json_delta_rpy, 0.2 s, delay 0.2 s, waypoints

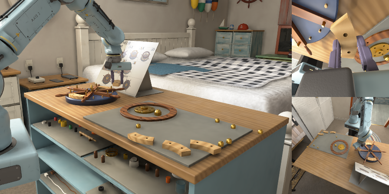R 582 290 101, 0 -1 -100, 89 -45 0, 28. Base. Camera 95 -767 332, 51 82 -25, 85 -53 1

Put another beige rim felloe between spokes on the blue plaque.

{"arm": {"position": {"x": 7.2, "y": 68.2, "z": -17.5}, "rotation": {"roll": 0.2, "pitch": 0.0, "yaw": -6.3}, "grip": 0.00}, "base": {"forward": 0.1, "left": 0.0, "turn_left": 0.0}}
